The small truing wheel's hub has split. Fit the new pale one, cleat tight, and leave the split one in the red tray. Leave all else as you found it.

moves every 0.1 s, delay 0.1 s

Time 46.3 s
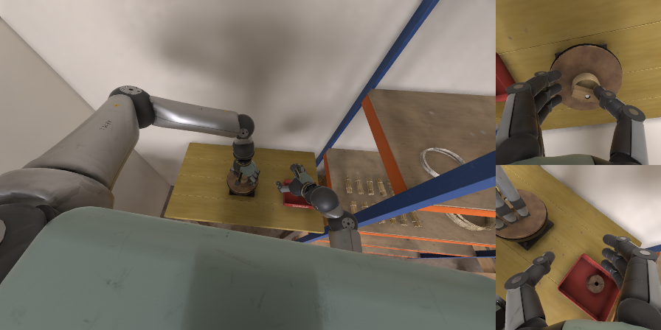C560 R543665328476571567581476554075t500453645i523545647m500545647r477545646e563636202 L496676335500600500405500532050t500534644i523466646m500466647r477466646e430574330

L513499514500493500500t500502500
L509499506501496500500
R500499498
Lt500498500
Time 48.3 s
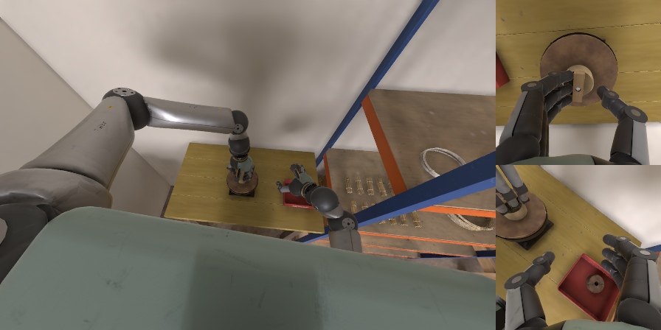C560 R543665327476571567581476554075t500453645i523545647m500545647r477545646e562636202 L493676338502600499403502524037t500539645i523484647m500484647r477484647e426574329

Li500502500m500501500r500501500
L499500499t500492499i500503498m500504498r500503498
Lt500481496i500508496m500509496r500508496
Lt500471492i500513494m500514494r500514494
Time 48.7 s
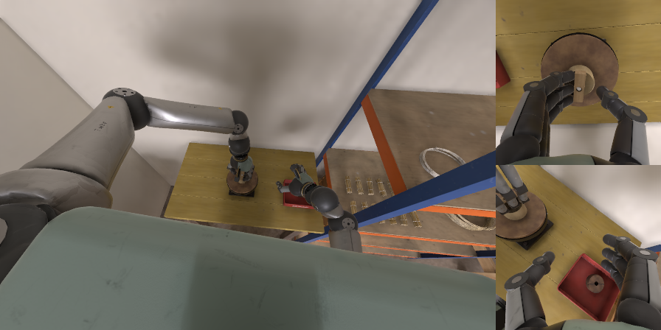C560 R543665327476571567581477554075t500453645i523545647m500545647r477545646e562636202 L494676338502600499403502524031t500536645i523486646m500487647r477487646e426575329

L498499499t500474491i500514494m500514494r500514494
L496499499500502500500t500479492i500517494m500517494r500517494
L496498499500511500500i500517495m500518494r500517495e501493502
L496498499501523500500i500517494
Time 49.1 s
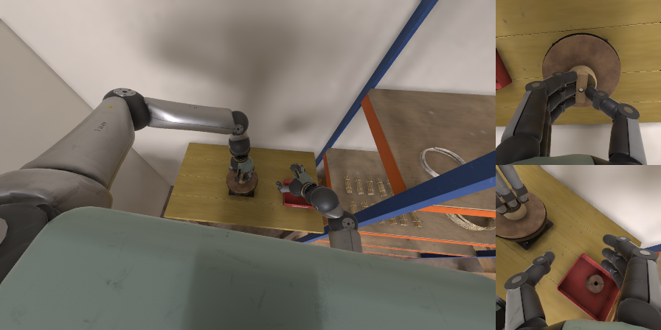C560 R543665327476571567581477554075t500453645i523545647m500545647r477545646e562636202 L494677337502600499404503527010t500519641i523491645m500491646r477491645e426575328

L496499499501535501500t500483493
L496499500500542501500t500482493r500515493
L496500500500545501500r500514493
L496500500501544500500e508486504
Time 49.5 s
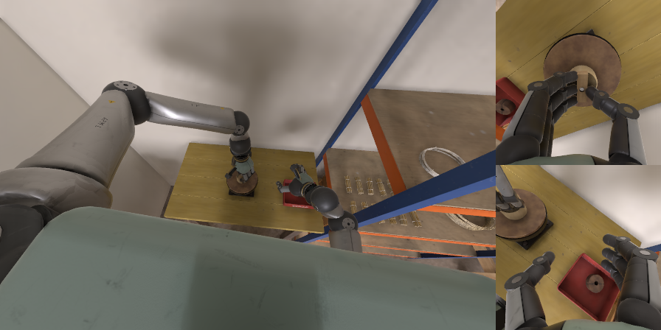C560 R543665327476571567581477554075t500453645i523545647m500545647r477545646e562636202 L494676337502600498431503572010t500520642i523491646m500492646r477494646e428571330

L496499501501536500500t500481492i500518492r500511495e506488503
L496500502501524501500
L496500502501513501500i500524489r500505497
hold
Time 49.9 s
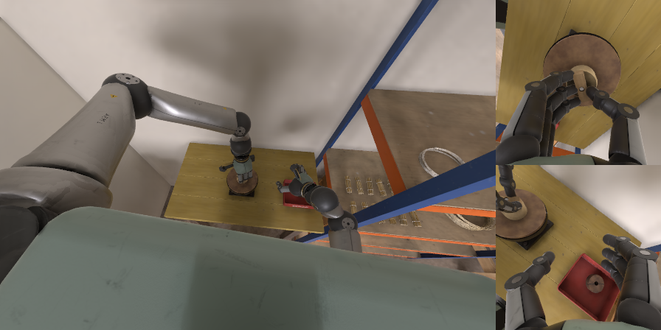C560 R543665328476571567581477554075t500453645i523545647m500545647r477545646e562636202 L494677336501600498468503595011t500521642i523485648m500492647r477499644e430567331

Li500528487m500515492r500502499
hold
Lt500484494i500521491m500512495r500501500
Lt500495499i500508498m500504499
L497499502t500501500i500500501m500500501r500500499
Li500500499m500500499
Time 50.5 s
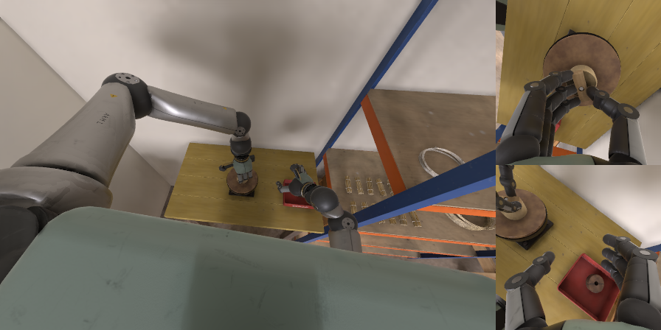C560 R543665328476571567581477554075t500453645i523545647m500545647r477545646e562636202 L494676337501600498469503595013t500522643i523483649m500491647r477498644e430567331

Li500501499m500500499r500499499
L497498501t500501500i500501499m500500499r500499500
L497495500t500503500i500500499m500499499r500497500
L497486500t500509501i500496498m500493499r500489501
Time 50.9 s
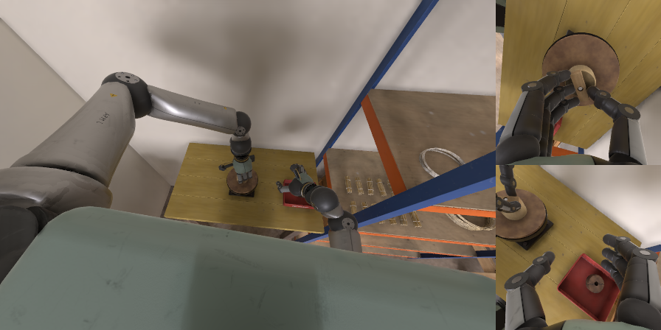C560 R543665327476571567581477554075t500453645i523545647m500545647r477545646e562636202 L494676336500600498471502596017t500523643i523480649m500488648r477496644e431567331

L496478502502501499500t500513502i500489497m500486498r500479502
L486478511508500497500t500515502i500486497m500479499r500479502
L473483521516498495500t500516501i500487499m500481500r500478502
L464491527521497492500t500515501i500489500m500485501r500482501
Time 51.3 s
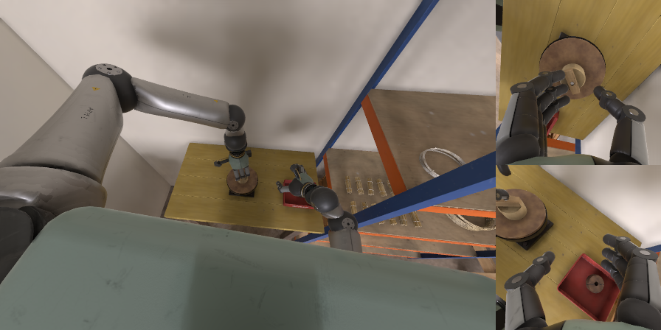C560 R543665327476571567581477554075t500453645i523545647m500545647r477545646e562636202 L489668340503600507471494595045t500535644i523469646m500473646r477477646e425562331

L460498530524497491500t500514500i500490500m500488500r500484500e440501478
L458503532525497491500t500514500i500490500m500489500r500486500e439505472
L460504532524497490500t500512500i500490500m500490500r500488500e442509465
L462503531523497490500t500507500m500493500e447513461
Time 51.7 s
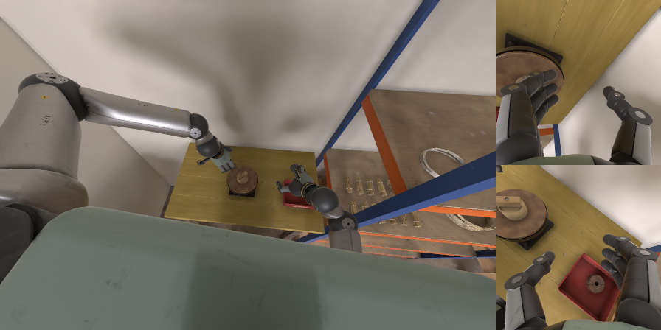C560 R543665327476571567581476554075t500453645i523545647m500545647r477545646e563636202 L473668355515590541464467587076t500551645i523457646m500458647r477458647e401562322

L465501528522498491500t500503500e454519459
L473500522517499494500t500499500i500499500e469518468
L481500514512499496500e485511482
L492500507t500498500
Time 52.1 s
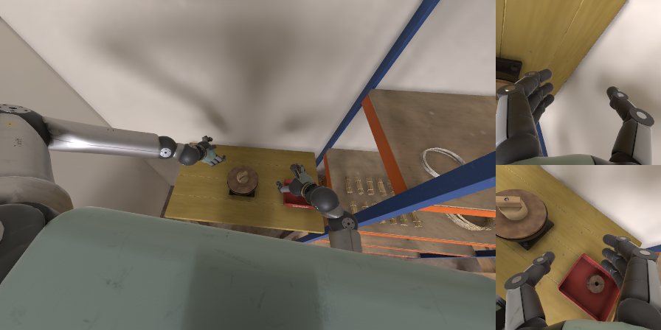C560 R543665327476571567581476554075t500453645i523545647m500545647r477545646e563636202 L460668367522574564456449574085t500555645i523452646m500453647r477452647e382568306

L499500502503500499500t500497500
Lt500497500
Lt500496500
L500499498
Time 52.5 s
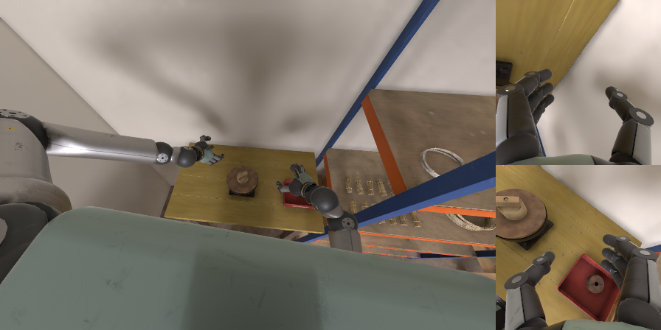C560 R543665327476571567581476554075t500453645i523545647m500545647r477545646e563636202 L459668368523571567455447572082t500553645i523452646m500453647r477452647e380569304

Lt500497500
hold
hold
hold
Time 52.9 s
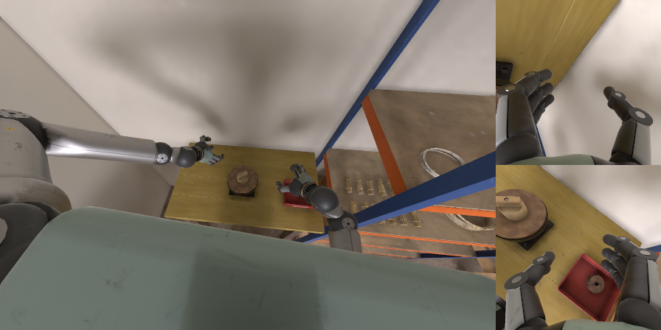C560 R543665327476571567581476554075t500453645i523545647m500545647r477545646e563636202 L458668368523571567455447572080t500550645i523452646m500453647r477452647e380569304

hold
hold
hold
hold
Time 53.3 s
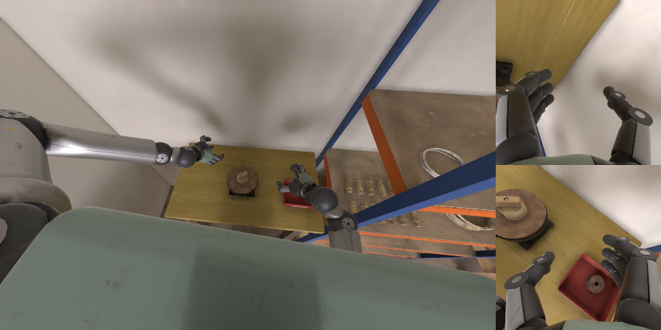C560 R543665327476571567581476554075t500453645i523545647m500545647r477545646e563636202 L458668368523571567455447572079t500550645i523452646m500453647r477452647e380569304

hold
hold
hold
hold
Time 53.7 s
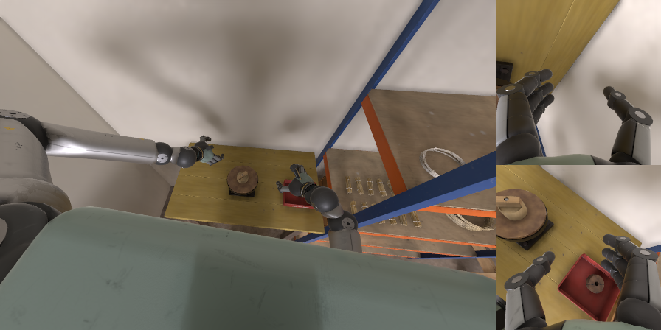C560 R543665327476571567581476554075t500453645i523545647m500545647r477545646e563636202 L458668368523571567455447572079t500550645i523452646m500453647r477452647e380569304

done
